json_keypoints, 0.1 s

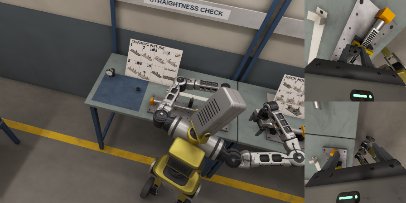R 370 -282 200, 0 0 -100, -80 -60 0, 100. L 445 -21 108, 0 0 -100, -82 -58 0, 32. Base. Camera -634 -30 1348, 56 26 -79, 52 -85 8
{"right": {"points": [370.5, -282.5, 319.9, 418.0, -246.5, 199.8, 322.2, -318.2, 200.0]}, "left": {"points": [445.1, -20.9, 227.5, 423.7, -36.1, 107.5, 466.4, -5.9, 107.5]}, "base": [0.0, 0.0, 0.000]}

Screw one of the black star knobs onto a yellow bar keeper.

{"right": {"points": [370.5, -282.6, 319.9, 418.0, -246.6, 199.8, 322.2, -318.3, 200.0]}, "left": {"points": [445.3, -21.9, 227.5, 418.0, -41.6, 107.5, 472.6, -2.3, 107.5]}, "base": [-0.1, 0.0, 0.000]}
